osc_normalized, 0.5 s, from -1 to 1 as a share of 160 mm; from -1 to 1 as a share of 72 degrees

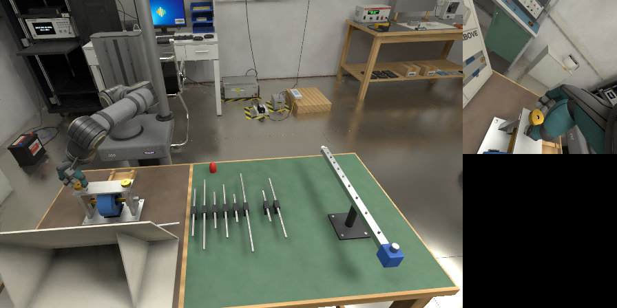R 519 -1 134, 0 0 -100, -40 -92 0, 35, tips 13 16 105, 18 63 106, 3 64 106. Base. Camera 1095 401 637, -80 5 -60, 9 100 -2

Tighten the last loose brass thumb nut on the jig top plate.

[-0.003, 0.010, 0.005, 0.002, 0.001, 0.574, 0.10, 0.000, 0.000, 0.000, 0.000, 0.000, 0.000, 0.000, 0.000, 0.000, 0.000, 0.000, 0.000]
